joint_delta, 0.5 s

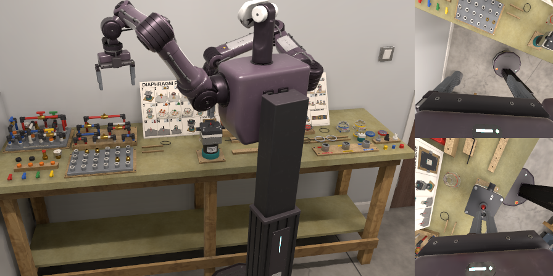R joints 110 7 -110 98 -70 17 76, 428 26 234, 0 0 -100, -97 -24 0, 10. L joints 17 146 -11 107 -84 54 96, 314 468 496, 0 0 -100, 0 -100 0, 110. Torso joints 860. Base. Camera -1135 756 1064, 80 -36 -49, -41 -91 0

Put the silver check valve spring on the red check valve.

R481488492486508483487491 L500499499500500499500500 B500500500
